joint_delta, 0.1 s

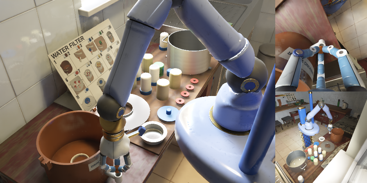R joints -36 38 30 119 -35 32 -42, 255 349 104, 0 0 -100, -68 74 0, 10, tips 0 -14 146, 11 6 146, -11 6 146. Torso joints 585. Base. Camera -144 671 805, 54 -57 -62, -73 -68 -1

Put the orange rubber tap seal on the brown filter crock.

R497501497501497497503490t499510495i489495494m513490491 B500500500
